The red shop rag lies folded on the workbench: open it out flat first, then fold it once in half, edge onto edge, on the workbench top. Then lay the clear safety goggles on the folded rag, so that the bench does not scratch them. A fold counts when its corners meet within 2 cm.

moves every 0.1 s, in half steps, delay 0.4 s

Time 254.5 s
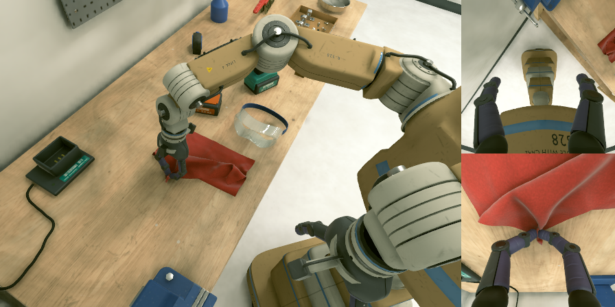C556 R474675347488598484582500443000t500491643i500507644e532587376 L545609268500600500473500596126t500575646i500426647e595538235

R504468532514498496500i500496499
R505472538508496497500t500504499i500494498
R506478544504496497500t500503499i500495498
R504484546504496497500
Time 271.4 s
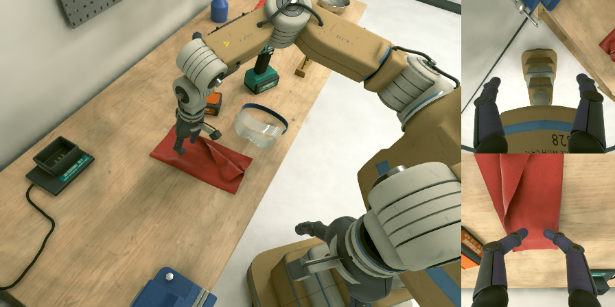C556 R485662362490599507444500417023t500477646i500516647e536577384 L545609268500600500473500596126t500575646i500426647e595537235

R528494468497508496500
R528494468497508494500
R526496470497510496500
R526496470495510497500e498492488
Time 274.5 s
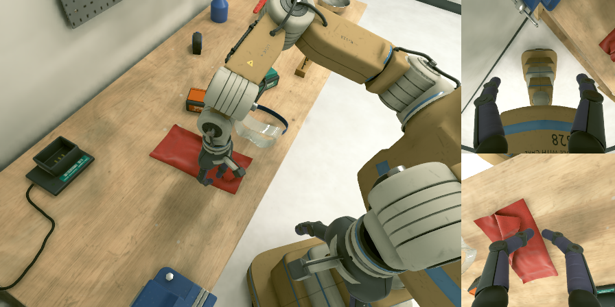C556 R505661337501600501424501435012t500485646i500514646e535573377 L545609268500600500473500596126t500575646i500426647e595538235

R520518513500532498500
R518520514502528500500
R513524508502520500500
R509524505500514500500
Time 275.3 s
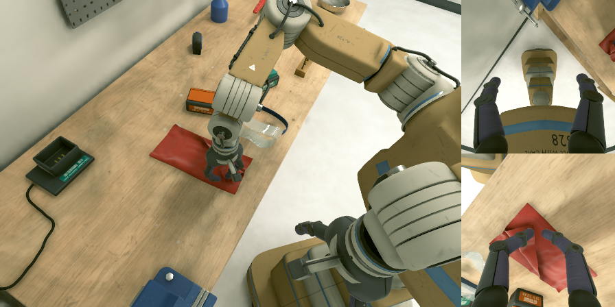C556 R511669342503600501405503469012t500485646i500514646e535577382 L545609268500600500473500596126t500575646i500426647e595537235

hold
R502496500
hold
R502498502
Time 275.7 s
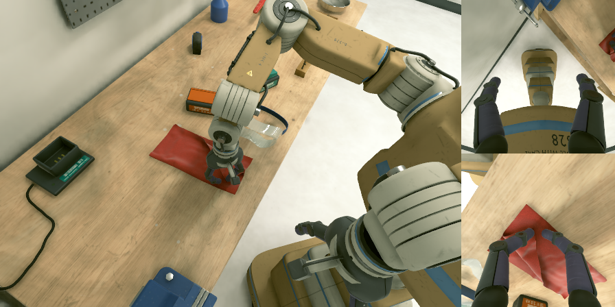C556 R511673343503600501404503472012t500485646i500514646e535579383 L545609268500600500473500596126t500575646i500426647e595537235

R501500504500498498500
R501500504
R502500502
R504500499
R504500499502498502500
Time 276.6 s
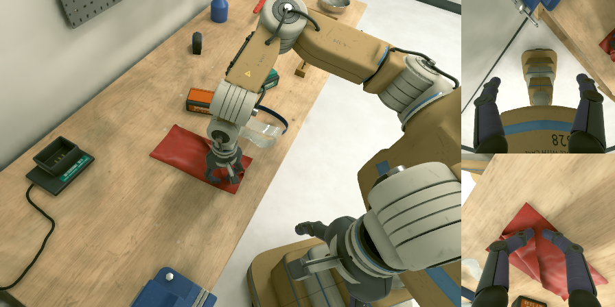C556 R511674344504600501405504470012t500485646i500514646e535580383 L545609268500600500473500596126t500575646i500426647e595537235

R511500505500482502500t500495501i500506501
R509500505500486502500t500492501i500508501
R509500505500490500500t500492501i500508501
R509500505500492500500t500490501i500510501
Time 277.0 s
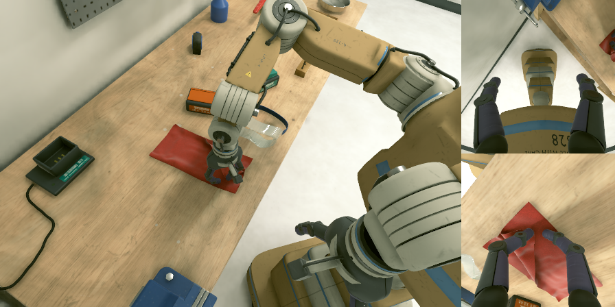C556 R511674344503600501408503461015t500484645i500515646e535580383 L545609268500600500473500596126t500575646i500426647e595537235

R507500505500492500500t500491500i500509501
R506500503500492500500t500491500i500511501
R506500503500494500500t500493500i500510501
R506500503500494500500t500493500i500512501
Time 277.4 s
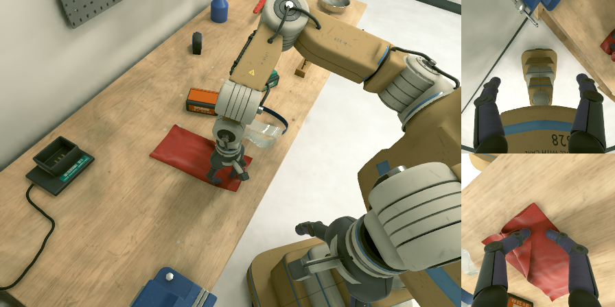C556 R513674345502600501412503452027t500477646i500521646e536580385 L545609268500600500473500596126t500575646i500426647e594537235

R506500503500494502500i500511501
R506500503500496502500t500494500i500513501
R506500503500496500500t500496500
R508498503500496500500i500506501
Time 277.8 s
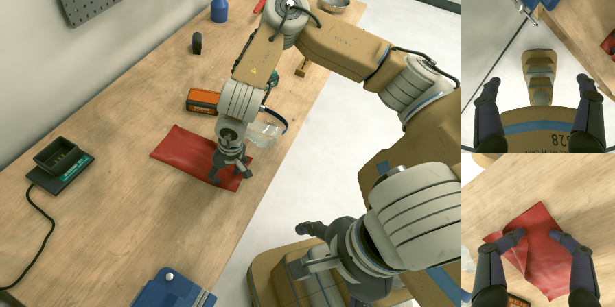C556 R514674346502600501415502448043t500468646i500527646e536580386 L545609268500600500473500596126t500575646i500426647e594538235

R508500503500496500500t500500501i500501501
R506500503t500503500i500495500
R508500503500496498500i500496500
R508500503t500498500i500502500
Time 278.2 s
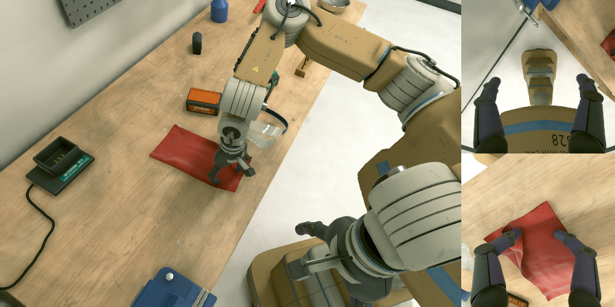C556 R515674347501600501417501444056t500462646i500535646e537580388 L545609268500600500473500596126t500575646i500426647e594538235

R509500505500498500500t500495500i500506500
R509500505500498500500t500494501i500507501
R506500503500498500500t500492500i500509501
R506500503500498500500t500492500i500509501
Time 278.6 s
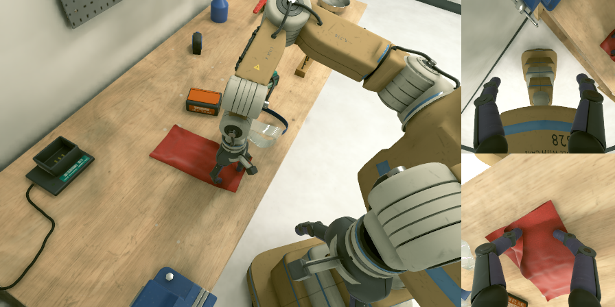C556 R515674348501600501418501442053t500465646i500534646e538580389 L545609268500600500473500596126t500575646i500426647e594538235

R507500505502498500500t500490500i500511501
R506500503502498500500t500492500i500512500
R506500503500498500500t500492500i500513500
R506500503500498500500t500492499i500514499
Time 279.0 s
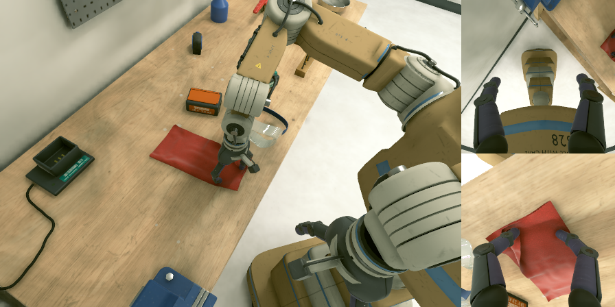C556 R516674349501600500419501441065t500458646i500539646e538580390 L545609268500600500473500596126t500575646i500426647e594537235

R506500503i500512499
R508498503t500493500i500513499
R508498503500498500500
R506498503t500496500i500508499
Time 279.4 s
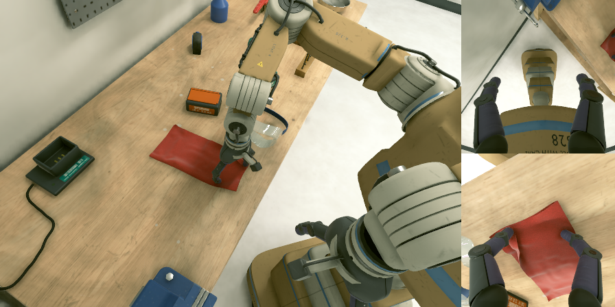C556 R517674350501600500420501439084t500448646i500549646e539580392 L545609268500600500473500596126t500575646i500426647e594538235

R506498503t500501500i500499500
R506500503t500500501i500500501
R508500503500498500500t500501500i500497501
R508500503t500497500i500500501
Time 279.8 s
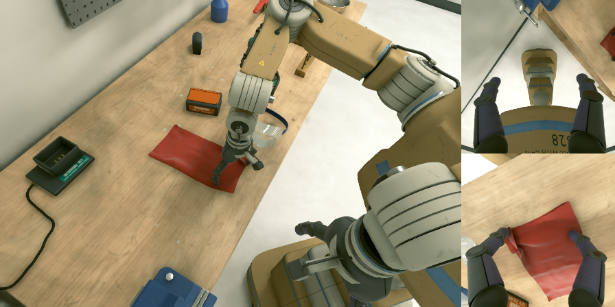C556 R518674351501600500421501438105t500440646i500562646e540580393 L545609268500600500473500596126t500575646i500426647e594538235

R507500505i500499501
R507500505502498500500t500493500i500501501
R509500505t500495500
R509500505t500495500i500502501
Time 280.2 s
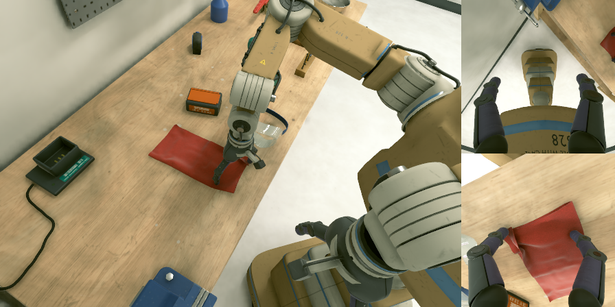C556 R519675352500600500422500438106t500441646i500563646e540580394 L545609268500600500473500596126t500575646i500426647e594537235

R509500505t500498500
R508500503t500497500i500502502
hold
R504500501
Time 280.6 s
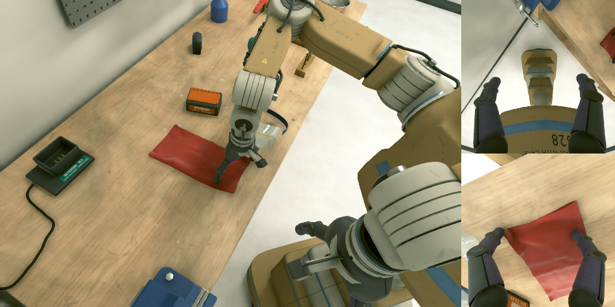C556 R520675353500600500422500437117t500434646i500567646e541580395 L545609268500600500473500596126t500575646i500426647e594537235

Ri500498501
R502500500
R502500500502500498500i500497501
hold
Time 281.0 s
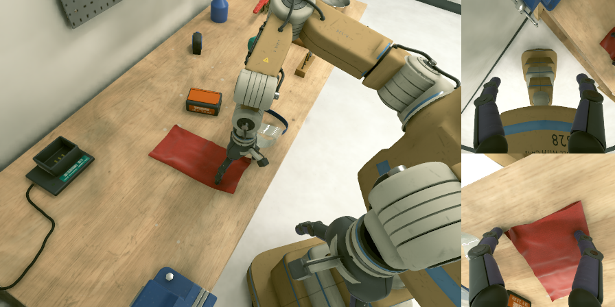C556 R521675354500600500422500437125t500430646i500572647e541580396 L545609268500600500473500596126t500575646i500426647e594537235

Ri500497500
R504500499502500498500
R502496500500500500500i500497500
R504492499i500496501
R504486499502500498500t500506500i500492500
R504476497t500512500i500488500
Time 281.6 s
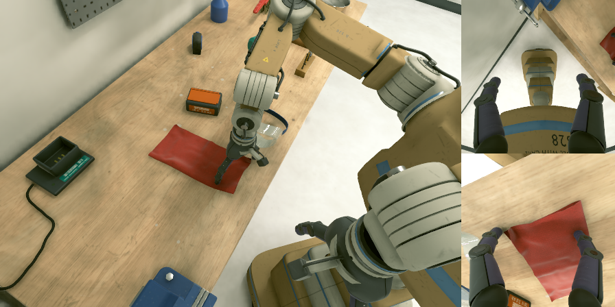C556 R521675354500600500423500437124t500430646i500571647e541580396 L545609268500600500473500596126t500575646i500426647e594538235

R503470495t500511500i500489500
R501472494500496500500t500508500i500489500
R499478494500494500500t500505500i500488500
R497486490502492500500t500505500i500489500
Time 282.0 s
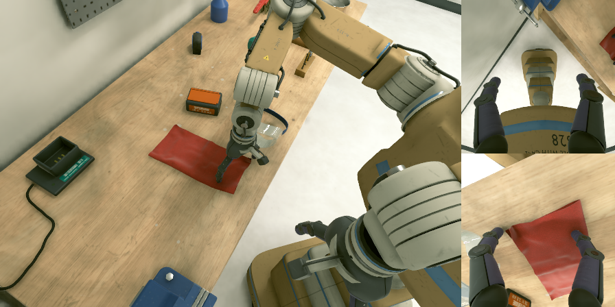C556 R521673354501600500423501436114t500434646i500564647e542580397 L545609268500600500473500596126t500575646i500426647e595537235

R498492488502490500500t500506500i500490500
R498496486500490500500t500508500i500495500
R496496486500490500500t500508500i500496500
R496496486500490500500t500508500
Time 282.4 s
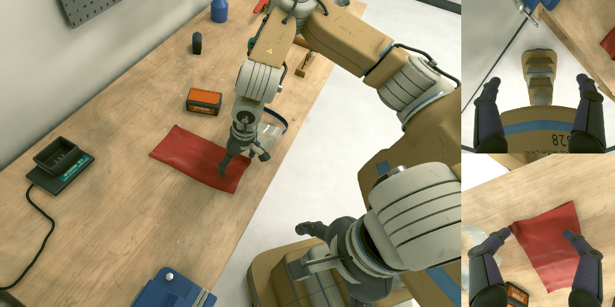C556 R521668353501600500425501434088t500445646i500549647e542577396 L545609268500600500473500596126t500575646i500426647e594537235

R496496488500490500500t500504500i500486498
R499500490500492500500t500499500i500499500
R499504490500494500500t500501500
R501510494500496500500
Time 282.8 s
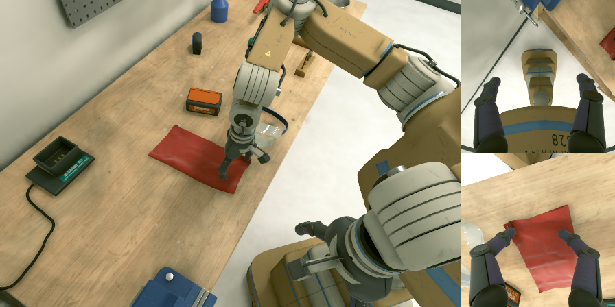C556 R519668350501600501430501429071t500455646i500542647e541577393 L545609268500600500473500596126t500575646i500426647e594537235

R502514498
R502518500
R502516498
R504512497
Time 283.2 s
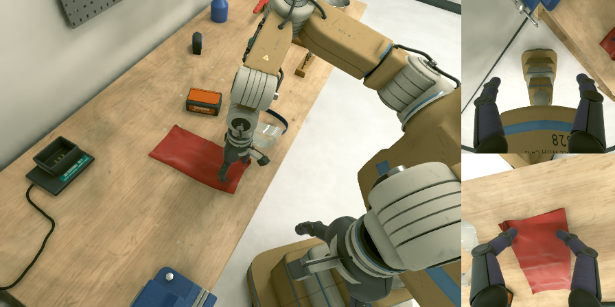C556 R518669348501600501434502425066t500457646i500539647e539577391 L545609268500600500473500596126t500575646i500426647e595537235

R504506499
hold
hold
hold
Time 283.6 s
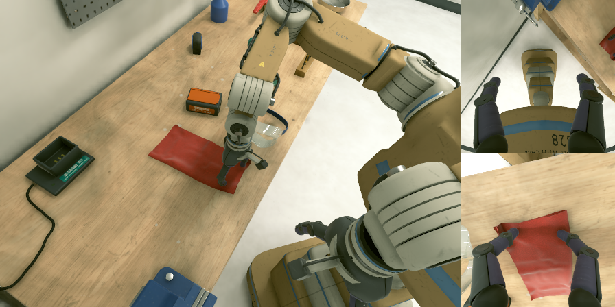C556 R518673348502600501434502425066t500458646i500540647e538579390 L545609268500600500473500596126t500575646i500426647e595537235

R502498498500498502500
R502500498498498502500
R502500498
R502500498
R504500497
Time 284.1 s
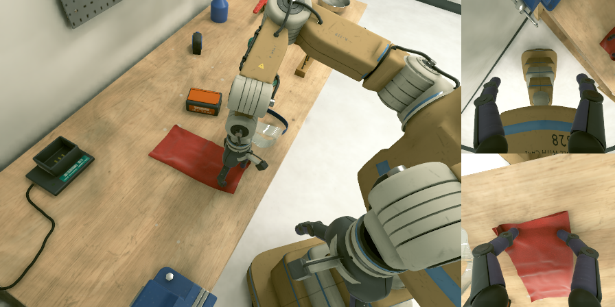C556 R518674348501600501434502425066t500458646i500541647e538580390 L545609268500600500473500596126t500575646i500426647e595537235

R504500499i500501500
R506500503t500498500i500504500
R509500505t500497500i500505500
R509500507t500494500i500507500
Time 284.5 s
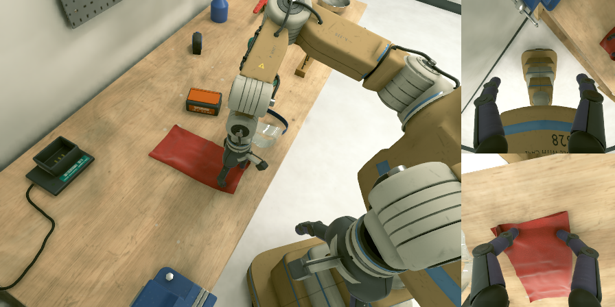C556 R518674348500600500435500424065t500458646i500540647e539580391 L545609268500600500473500596126t500575646i500426647e594537235

R509500505t500494500i500507500
R507500505t500492500i500508500
R507500505t500493500i500507500
R507500505t500491499i500510500
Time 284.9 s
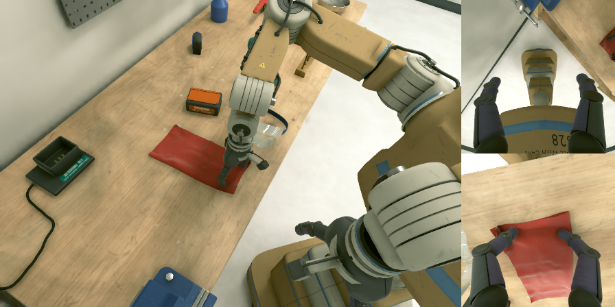C556 R519674349500600500435500424070t500457646i500543646e539580392 L545609268500600500473500596126t500575646i500426647e594537235

R506500503
R506500503t500492499i500510500
R506500503t500495500i500508500
R507500505t500494500i500509500
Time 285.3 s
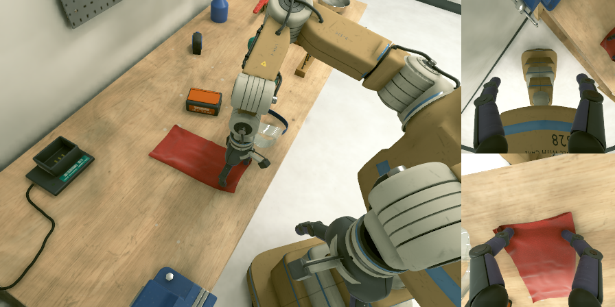C556 R520674350500600500435500424083t500449646i500549646e540580393 L545609268500600500473500596126t500575646i500426647e594537235

R509500505
Rt500495500i500508499
R506500503
Rt500496500i500507499
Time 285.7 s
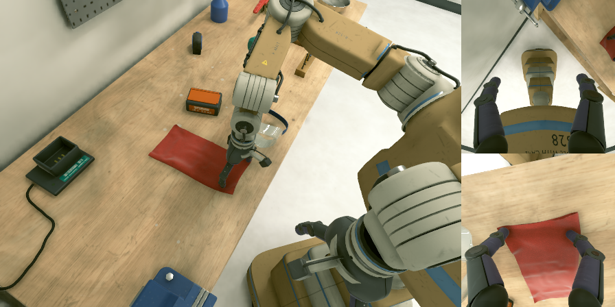C556 R520674351500600500435500424100t500441645i500557646e540581394 L545609268500600500473500596126t500575646i500426647e594538235

hold
Rt500502501i500502500
R504500499t500504501i500499501
Ri500497501
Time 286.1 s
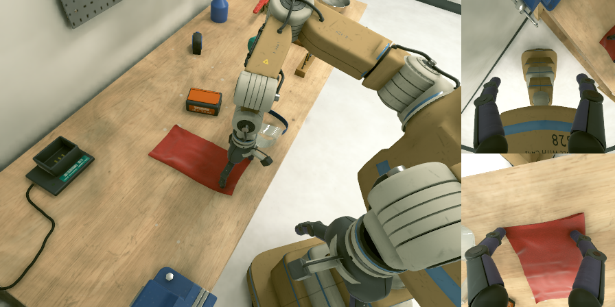C556 R521675352500600500435500424113t500435645i500565646e541581395 L545609268500600500473500596126t500575646i500426647e594538235

Rt500502500i500496501
Rt500502500i500494501
Ri500493501
Rt500502500i500493501
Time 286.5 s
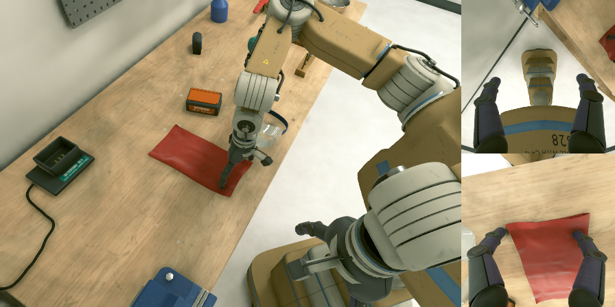C556 R522675352500600500435500424115t500436646i500568646e541581395 L545609268500600500473500596126t500575646i500426647e594537235

Ri500493501
Ri500493501
Ri500493502
R502492500500500500500i500493502
R504486499i500493502
R504472499502500500500t500499500
R504454499i500502500
R504438499t500511500i500491499
R504426501t500512500e514456502
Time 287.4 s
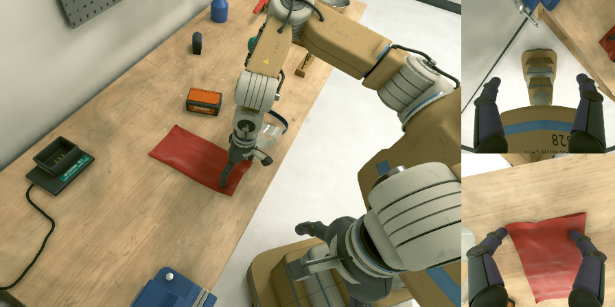C556 R521674352500600499435499424106t500439646i500561647e541581396 L545609268500600500473500596126t500575646i500426647e594538235

R508426511t500511500i500490499e521448507
R511434525502498500500t500506500e528452514
R518450540502496502500t500497500i500494500e536466529
R522468558502496502500t500510500i500476498e541490545
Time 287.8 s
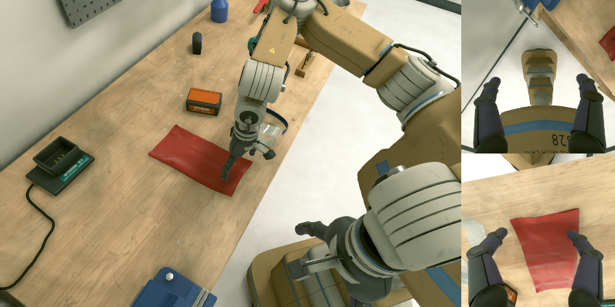C556 R522666352500600500435500424099t500441646i500556647e543577397 L545609268500600500473500596126t500575646i500426647e594537235

R526484573502494502500t500501500i500499500e544514557
R527494579504494501500t500503500i500499500e547526560
R527498579505494503500t500498500i500511501e552520553
R526498575505494503500e555508545
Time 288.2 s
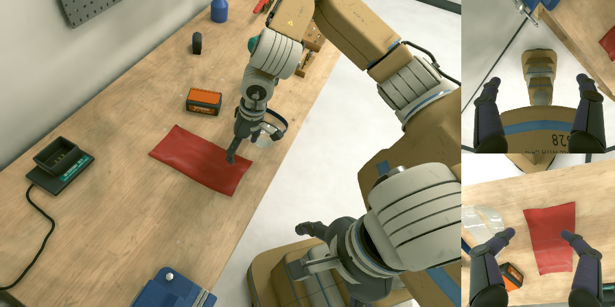C556 R524653357499600500436500423078t500451646i500546646e549567401 L545609268500600500473500596126t500575646i500426647e594538235

R522498560504494501500i500505500e545502532
R513498535e524498515
hold
hold
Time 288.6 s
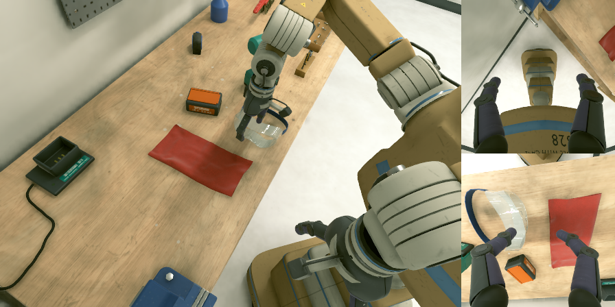C556 R529651374497600502439499421070t500454646i500540647e561571414 L545609268500600500473500596126t500575646i500426647e594538235

hold
hold
hold
R506504501
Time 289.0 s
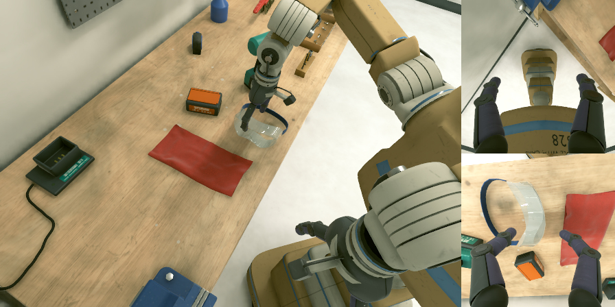C556 R531652382496600503442500419075t500454646i500545647e568572419 L545609268500600500473500596126t500575646i500426647e594538235

R506512501500498498500
R508522503497496496500
R508530503
R506534503498498498500
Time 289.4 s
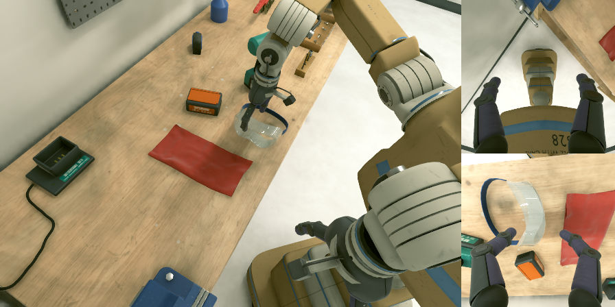C556 R531651382496600503441500419075t500454646i500545647e567571419 L545609268500600500473500596126t500575646i500426647e594538235

R506532501
R504524499
R504516497
Re496510499
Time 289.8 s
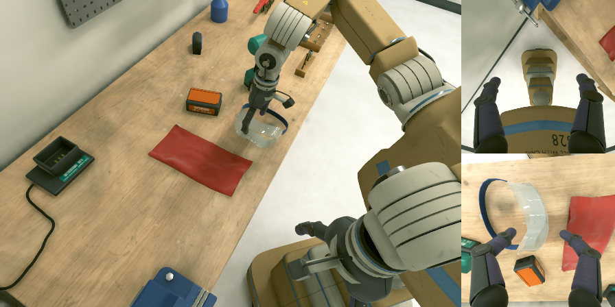C556 R532656383498600502443500418075t500454646i500545647e567575420 L545609268500600500473500596126t500575646i500426647e594538235

hold
hold
hold
Rt500505500i500495500
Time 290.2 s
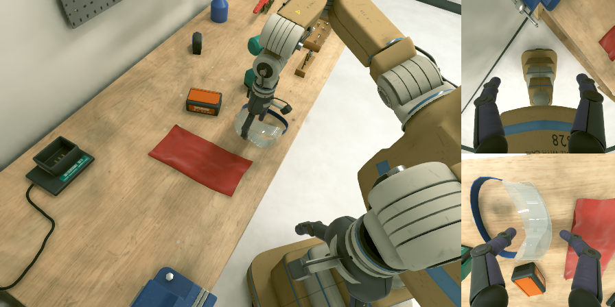C556 R533663383499600501443500418075t500454646i500545647e567577420 L545609268500600500473500596126t500575646i500426647e594537235

hold
Rt500505500i500495500
Rt500505500i500495500
Rt500505500i500495500
Rt500505500i500495500
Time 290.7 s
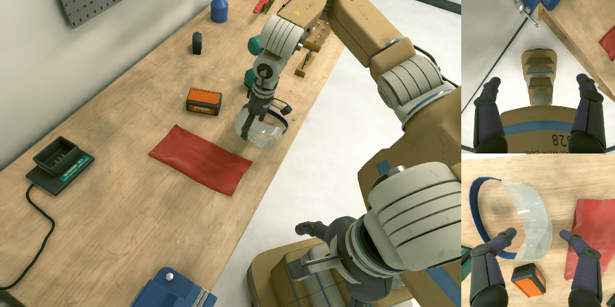C556 R533663383499600501443500418073t500455646i500544647e567578420 L545609268500600500473500596126t500575646i500426647e594537235

R502498498t500505500i500495500
Rt500505500i500495500
Rt500505500i500495500
Rt500505500i500495500
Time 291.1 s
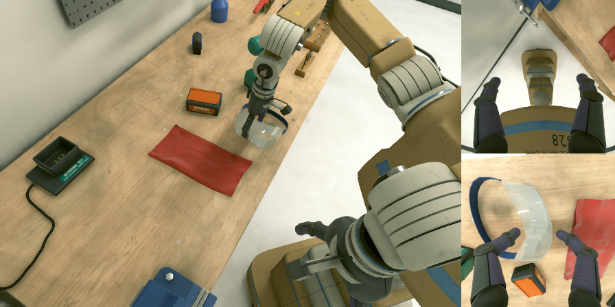C556 R533663383499600501443500418059t500462646i500538647e567578420 L545609268500600500473500596126t500575646i500426647e594537235

Rt500505500i500495500
Rt500506500i500495500
Rt500506500i500495500
Rt500501500i500499500
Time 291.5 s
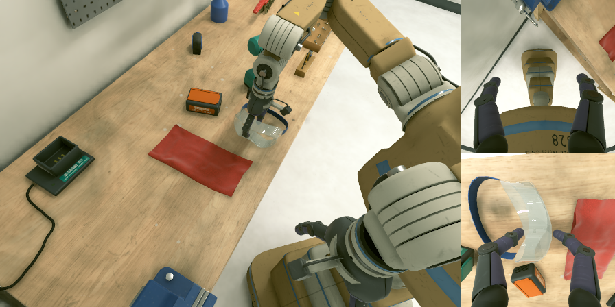C556 R533663383499600501443500418048t500468646i500533647e566578420 L545609268500600500473500596126t500575646i500426647e594537235

Rt500504498i500493498
Rt500507497i500488496
Rt500509497i500486496
hold
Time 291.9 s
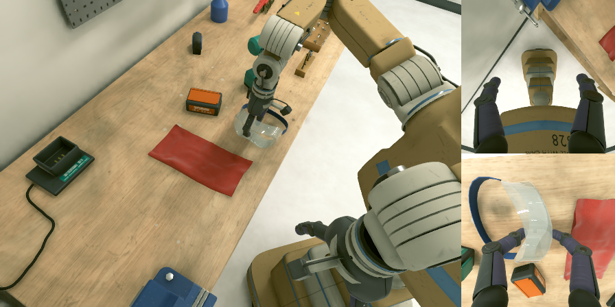C556 R533663383499600501443500418038t500474647i500529647e566578420 L545609268500600500473500596126t500575646i500426647e594537235

Rt500509498
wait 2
R502488498
R499476496
R497464490500498500500
R492458483500494500500
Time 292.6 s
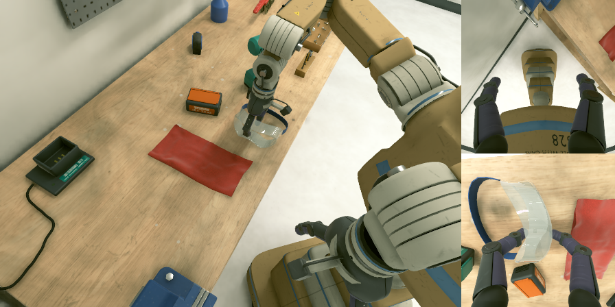C556 R533663383499600501443500418036t500475646i500527646e566578420 L545609268500600500473500596126t500575646i500426647e594537235

R480460468500486500500
R467468454500476500500
R458478445500468500500
R458486443500464500500
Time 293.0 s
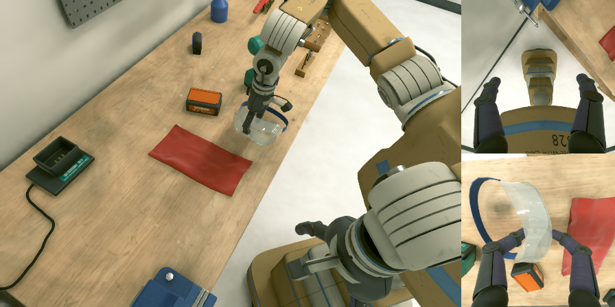C556 R532658382498600501444500417036t500475646i500527646e566577420 L545609268500600500473500596126t500575646i500426647e594537235

R465492450500462500500
R474494461498462500500
R482496470498462500500
R485496476498462500500
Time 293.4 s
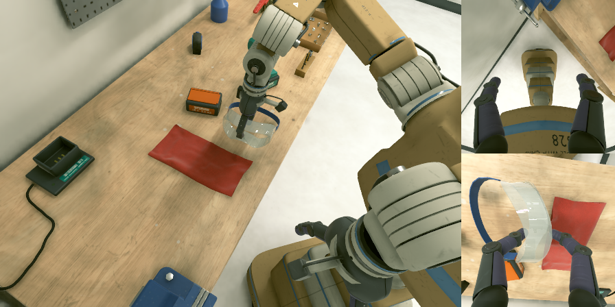C556 R524653373499600501460501408036t500475646i500527646e559568412 L545609268500600500473500596126t500575646i500426647e594537235

R485498480500460500500
R485498480500460500500
R485498478500462500500
R487498480500464500500
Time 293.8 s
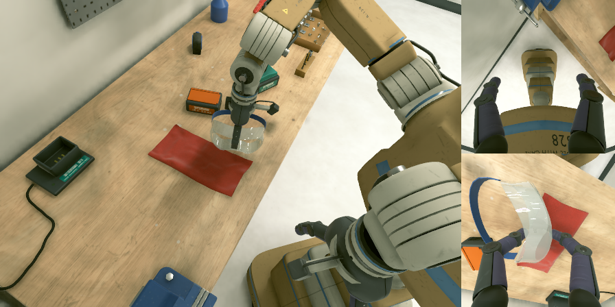C556 R518653365499600500487500401036t500475646i500527646e553565404 L545609268500600500473500596126t500575646i500426647e594537235

R487498482500464500500
R490498483500462500500
R492498485500462502500
R492500487500462502500e486514490
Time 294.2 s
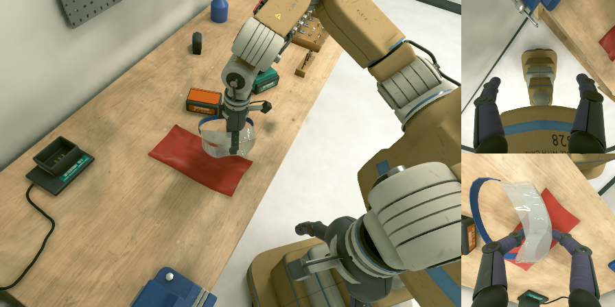C556 R514653361500600500516500401036t500475646i500527646e549563399 L545609268500600500473500596126t500575646i500426647e594537235

R493502491500462500500e487516492
R495502493500462500500
R495502493500462502500
R495502491500462502500
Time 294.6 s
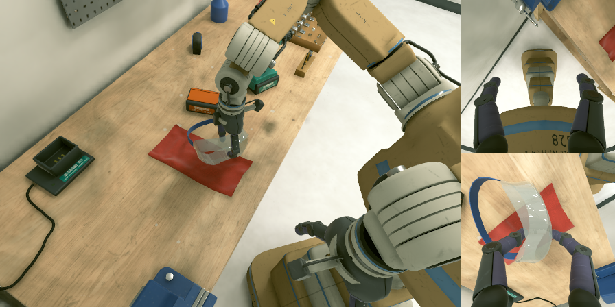C556 R511653358499600500543500410036t500475646i500527646e547563395 L545609268500600500473500596126t500575646i500426647e594537235

R495502493500462500500
R497504492500464500500
R497510494500468500500e489516493
R499514496500472500500e489520495
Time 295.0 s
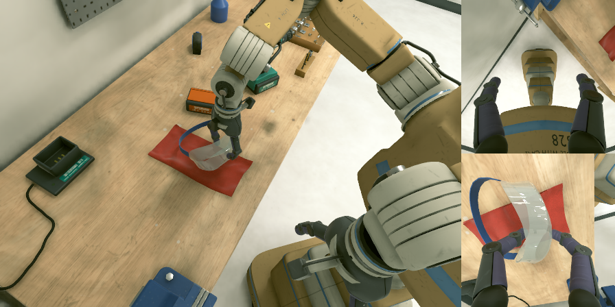C556 R509655356500600500567500425036t500475646i500527646e545565393 L545609268500600500473500596126t500575646i500426647e594537235

R502514498500480502500
R502510498500488502500
hold
hold
